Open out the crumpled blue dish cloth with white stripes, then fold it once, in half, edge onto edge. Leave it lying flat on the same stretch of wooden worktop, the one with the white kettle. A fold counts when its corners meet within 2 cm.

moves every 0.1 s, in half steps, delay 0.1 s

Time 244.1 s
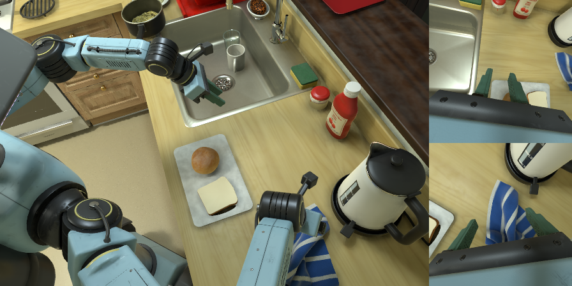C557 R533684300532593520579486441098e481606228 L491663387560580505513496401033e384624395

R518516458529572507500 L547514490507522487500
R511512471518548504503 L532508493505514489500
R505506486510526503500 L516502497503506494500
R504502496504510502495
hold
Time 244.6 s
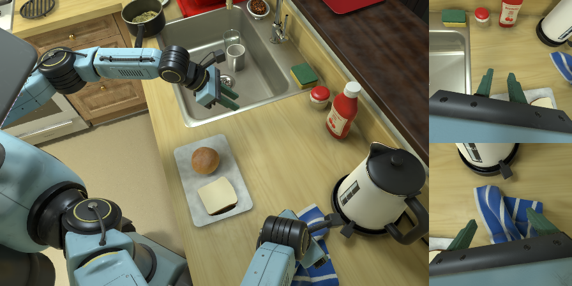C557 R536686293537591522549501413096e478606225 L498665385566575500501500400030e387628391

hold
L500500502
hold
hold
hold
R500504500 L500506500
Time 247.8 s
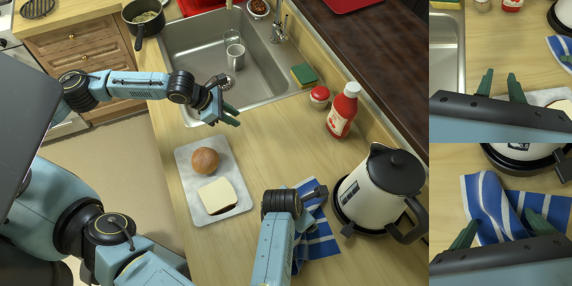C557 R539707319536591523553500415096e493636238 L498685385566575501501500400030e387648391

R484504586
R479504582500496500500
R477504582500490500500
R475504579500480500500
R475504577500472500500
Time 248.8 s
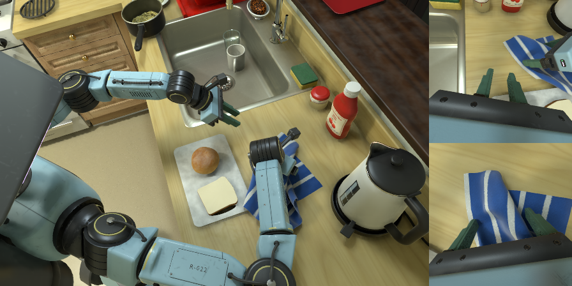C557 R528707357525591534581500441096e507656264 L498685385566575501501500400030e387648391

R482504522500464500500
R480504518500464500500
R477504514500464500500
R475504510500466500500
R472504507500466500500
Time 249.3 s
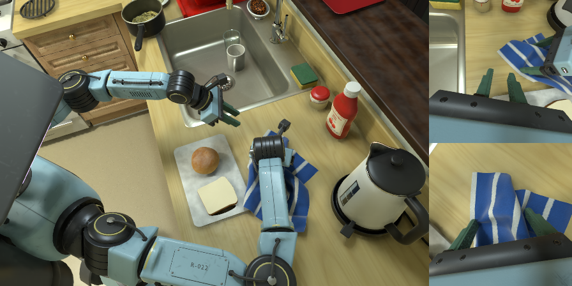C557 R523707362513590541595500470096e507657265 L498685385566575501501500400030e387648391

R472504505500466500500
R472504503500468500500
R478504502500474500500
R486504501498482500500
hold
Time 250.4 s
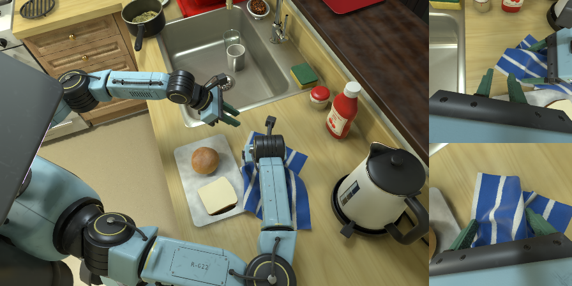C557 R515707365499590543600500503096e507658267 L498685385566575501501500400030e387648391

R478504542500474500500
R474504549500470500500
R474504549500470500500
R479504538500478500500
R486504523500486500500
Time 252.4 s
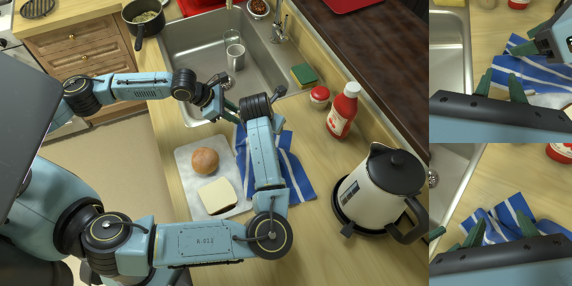C557 R524694382527590534580499439055e509662289 L499692392567574499499500400033e387652391

R547504510502588498489 L501514514
R545504510500588498500 L501514516
R543508508500588500491 L503516514500502500500
R535524507502582500500 L501528512
R524540504502576498497 L501540510
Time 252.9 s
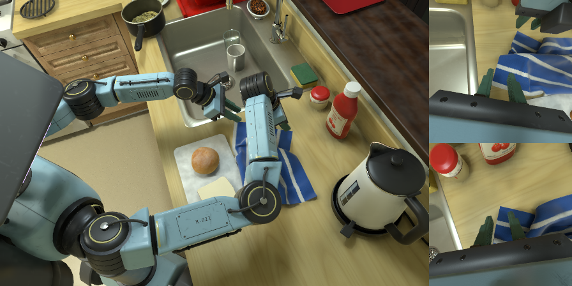C557 R537697385544590501501500400031e504664312 L500697396568574498497499400029e388656390

R512548501500554498500 L503544506
R504546500500530498500 L502542502
R500534498500514500500 L500530500
R498518500500504500500 L498518500
R498508500 L498508500
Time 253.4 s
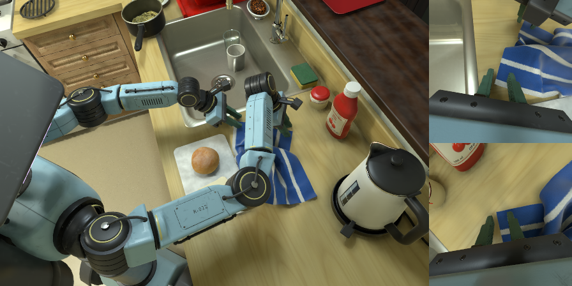C557 R539707385543589488473500404028e501667319 L500706397568574498497500400029e389661388

hold
L500502500500500500500
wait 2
R502504500
R502504500500500500496 L502504500500500500496
hold
R502504500500500500496 L500504502500500500496
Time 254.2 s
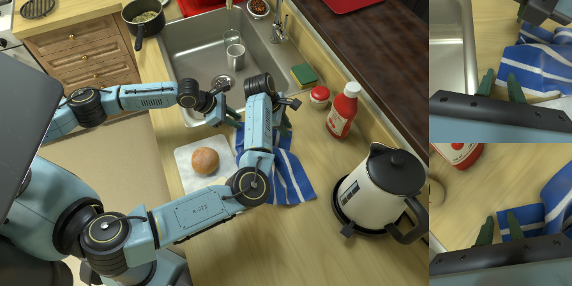C557 R539707385544589488473500404024e500668319 L500706397568573498497500400025e389662388

L500504502
R502504500500500502496 L500504502500500502496
L502504502
R502504502500500500496 L502504502500500500496
R502506502
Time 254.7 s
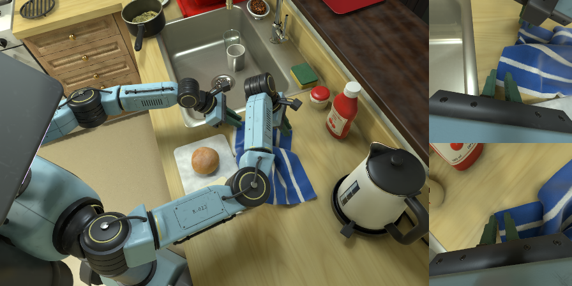C557 R539707385543589488473500404017e500668319 L500706397568573497497499400017e389662387

R502506502500500500497 L500504502502500500496
R502506500 L502506502
R502506500500500500497 L502506502500500502497
hold
R502506500500500502497 L500506502500500502497
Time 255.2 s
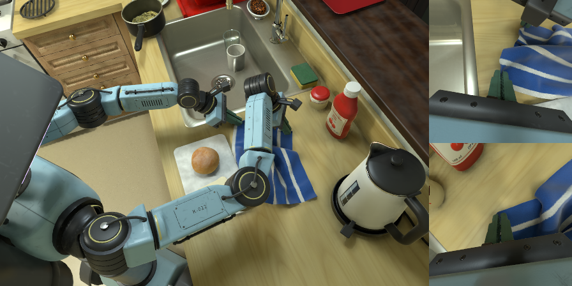C557 R539707385544589488472500404004e500668319 L500706397568573498497500400003e389662387

hold
hold
L500506500500500500505
hold
R502506500500498500505 L500506500500500502500
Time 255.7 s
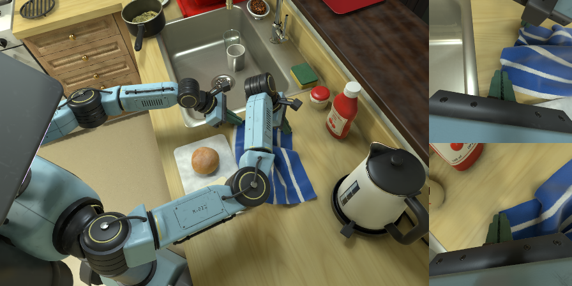C557 R539707385544589488472500404002e500668319 L500706397569573498497500400002e389662388

hold
hold
hold
R506492499500498500500 L501492494500500500500
R510476499500496498500e510472495 L501476488
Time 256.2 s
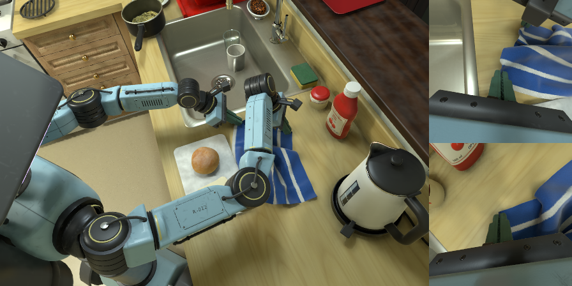C557 R539707385544589488473501404002e500668319 L500706397568573498497500400002e389662388

R518448500499492494500 L502450478500502496500
R524426500499486494500 L499430468499504494500
R528416499499484494500 L501420462499504494500
R532412499499484492500 L502414456499504494500
R534410499499482490500 L502412454499504492500e497454510
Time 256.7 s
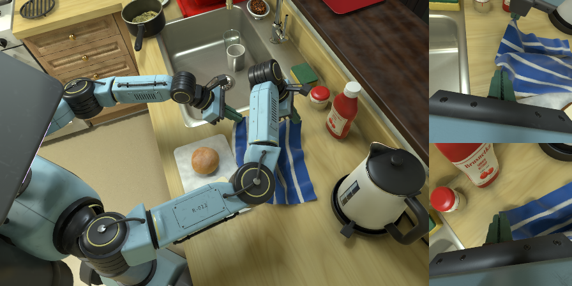C557 R545690384549587493484501401002e503659317 L500690389571570496495500400002e387656392

R534410499501482490500 L502412454499506492500
R534410499501482490500 L502410454499506492500
R532410499499482490500 L502408454499504492500
R528410499499482490500 L502408458499504492500
R526408502499484490500 L504408459499504492500
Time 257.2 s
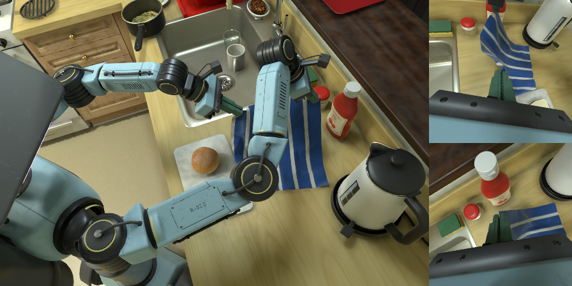C557 R554665384557582502501501400002e504648316 L501665376576565493491500400002e386644393

R526408500501486492500 L502408460499504494500e506450481
R524408500501486492500 L501408464499504494500e502446482
R522410498499486492500 L499410468499504494500
R520418500499488494500 L501416472
R516440501500492496500 L502440480500502496500
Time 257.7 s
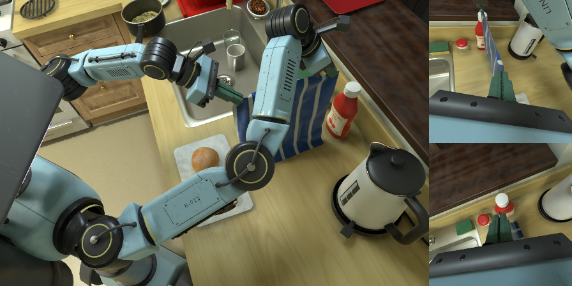C557 R561640384562578510515500401002e502635318 L501639366579560489487500401002e387631388

R512464499 L501464488
R506484499 L500482496
hold
R502500500500500498500
hold
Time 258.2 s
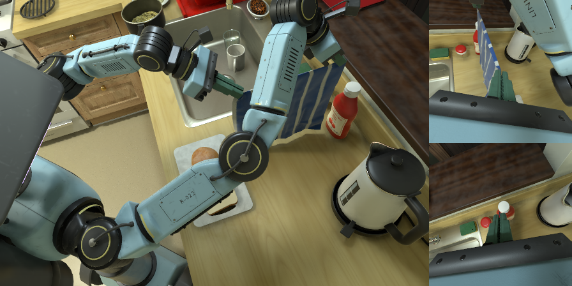C557 R563632384563577511517500401002e499629321 L501632364580559489486500401002e388626384

hold
hold
hold
hold
hold
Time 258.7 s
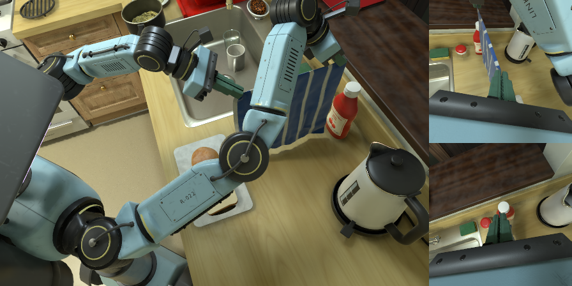C557 R563632384563577511517500401002e499629321 L501632364580559489486500401002e388626384

hold
hold
hold
hold
hold
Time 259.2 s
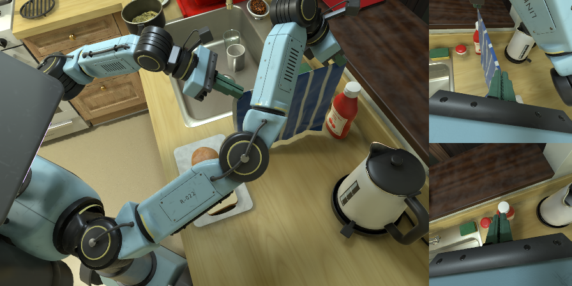C557 R563632384563577511517500401002e499629321 L501632364580559489487500401002e388626384

hold
hold
hold
hold
hold
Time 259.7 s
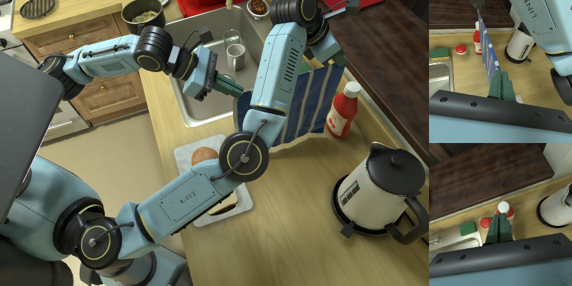C557 R563632384563577511517500401002e499629321 L501632364580559489487500401002e388626384

hold
hold
hold
hold
hold
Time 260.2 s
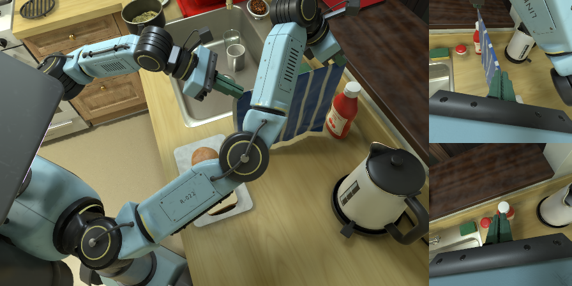C557 R563632384563577511517500401002e499629321 L501632364580559489487500401002e388626384

hold
hold
hold
hold
hold
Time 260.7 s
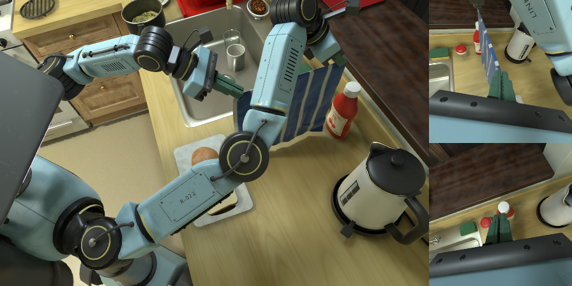C557 R563632384563577511517500401002e499629321 L501632364580559489487500401002e388626384

hold
hold
hold
hold
hold
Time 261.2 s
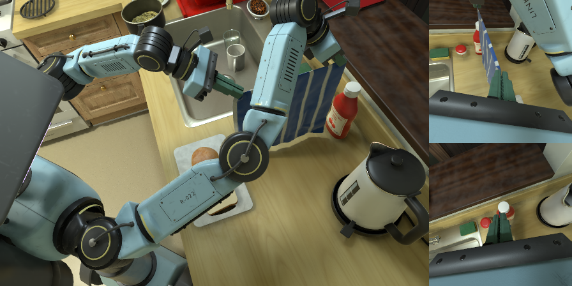C557 R563632384563577511517500401002e499629321 L501632364580559489487500401002e388626384

hold
hold
hold
hold
hold
hold
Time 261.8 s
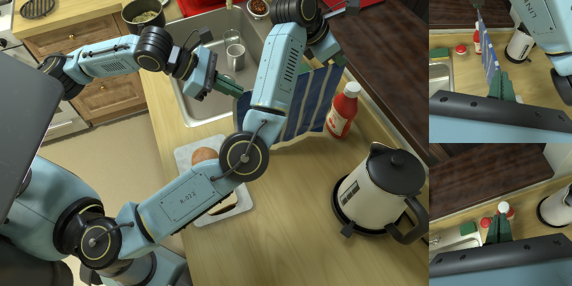C557 R563632384563577511517500401002e499629321 L501632364580559489487500401002e388626384

hold
hold
hold
hold
hold
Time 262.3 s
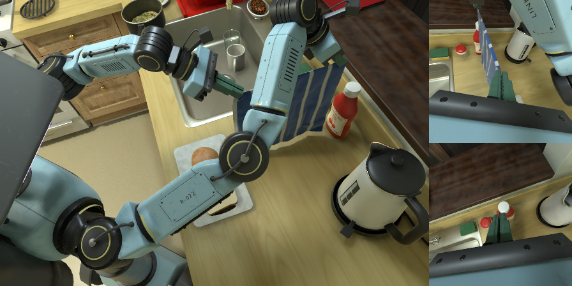C557 R563632384563577511517500401002e499629321 L501632364580559489487500401002e388626384

hold
hold
hold
hold
R499508506502498500500 L494508505
R493520515502498498500 L491518513500498502500
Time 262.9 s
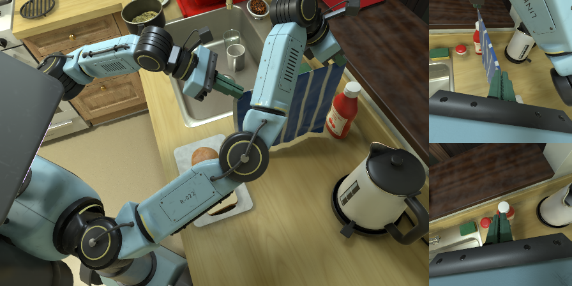C557 R563633384563577511517500402002e499629321 L501632364580559489486500401002e388626384

R488534525500496496500 L488530527
R485542537500494496500 L485540537500496504500
R482548548502494496500 L480546548501492506500
R477550558501492494500 L479548554501492506500
R478552562503488492500 L480550562501492506500
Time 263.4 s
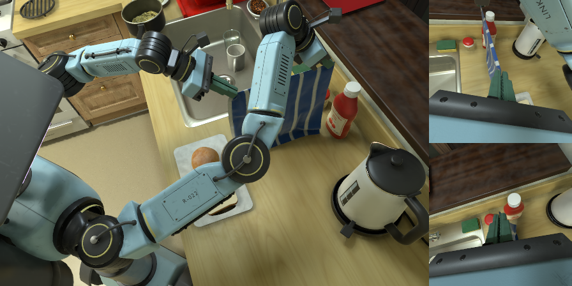C557 R559643393565574515522500402002e500635322 L497642374578562493491500400002e385631391

R478556564503486490500 L480552568499490506500e477518530
R478558566505486488500 L480556568501490506500
R478558570505486488500 L478560568501490506500
R478560570505484489500 L480562570501490506500
R478566568505484489500 L480566570501492506500
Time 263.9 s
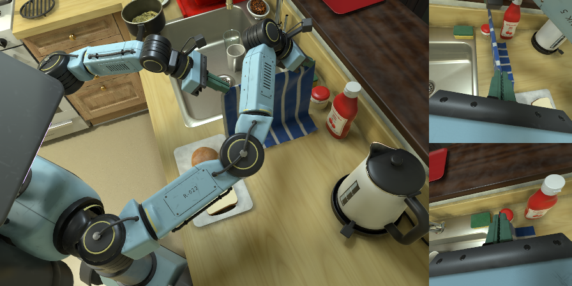C557 R553659412570567526534500406002e498644328 L492658392575566500500500400002e378638400

R480570566505484488500 L478568568500492504500
R478568568505484488500 L476568568498490504500
R476568566507484489500 L478568566498490504500
R478566562507484489500e478522528 L480568562500490504500e483530516
R479562556505484489500 L481566558501490506500e489522509
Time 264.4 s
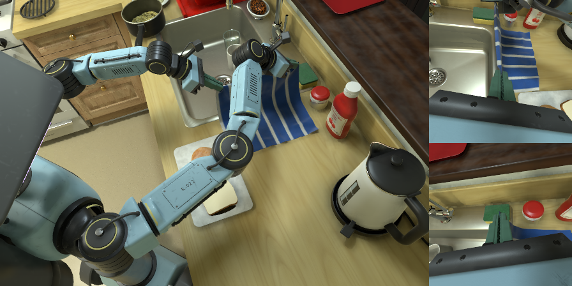C557 R547678430572558539548500412002e492654336 L486677411572569506509499400002e373648406

R481554552505486491500e474518524 L481564556501492506500
R482556550507486491500e472514527 L483564554498492504500
R484550550507486491500e464514527 L485562554498490504500
R484554546505486493500e457520536 L485562552500490504500
R486554539505486493500e457522536 L484560546500492504500
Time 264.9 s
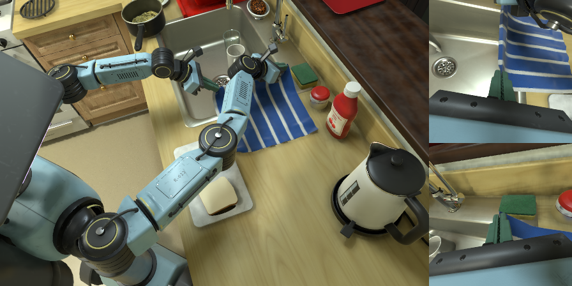C557 R542695446570549553560500420002e482660346 L481696428568572512518500402002e370657407

R491538531503490494500 L487544535500494502500
R496522520502494496500 L492526521500496502500
R497508508 L495512511
hold
R502500500502500500500
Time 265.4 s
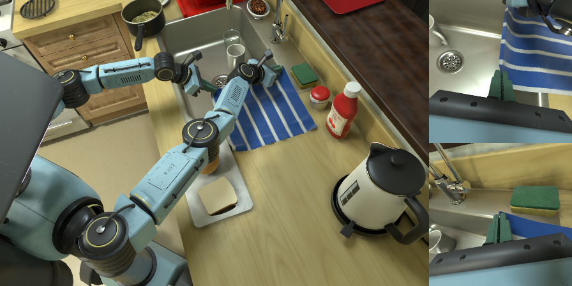C557 R540701451568546557564500423002e473663352 L479703433566573514521500402002e371660406

hold
hold
hold
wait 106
R500494500 L500494500
R500486502 L498488502500502500500
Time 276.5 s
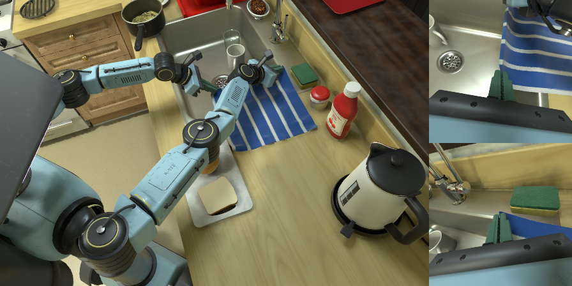C557 R540700451568545558564501424002e474663351 L479703433566573514521500402002e370660406

R502476502 L499478506
R502468504500502500500 L497470510500502500500
R502466504 L499470510500504500500
R501470506 L497472510
R502478504500502500500 L499480506500502500500
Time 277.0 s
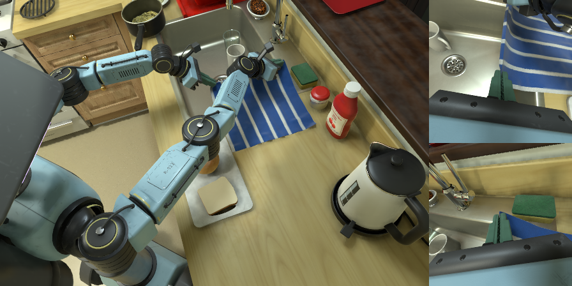C557 R540693452569545557564500423002e474659352 L479696435567573513519500402002e371657407

R500486502 L498488504
hold
hold
hold
R502500500
hold
